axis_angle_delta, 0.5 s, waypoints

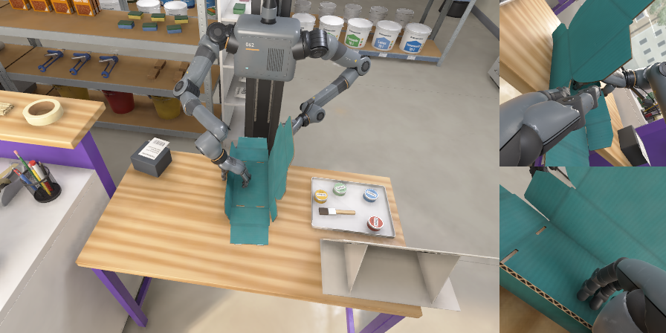R 607 -58 821, 1 -4 -100, -6 100 -4, 65, tips 16 6 124, 27 88 125, 6 88 124, -16 88 121. L 325 77 886, 4 -100 1, -96 -4 27, 45, tips 71 -88 86, 33 -143 96, 6 -155 99, -22 -147 93. Base. Camera 1391 76 1752, -68 -6 -73, -13 99 3

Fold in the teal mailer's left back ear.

right position: -0.1 0.1 -0.6; gripper: 5.6; thumb: 0.1 0.7 -0.1; index: 0.0 -0.3 -0.1; middle: 0.0 -0.5 0.0; ring: 0.0 -0.5 0.0
left position: -0.2 -0.2 -0.1; rotation: -0.44 -0.65 0.62 0.6; gripper: 4.6; index: 0.0 -0.2 -0.3; middle: 0.0 -0.2 -0.2; ring: 0.0 0.0 0.0
base: 0.0 0.0 0.0
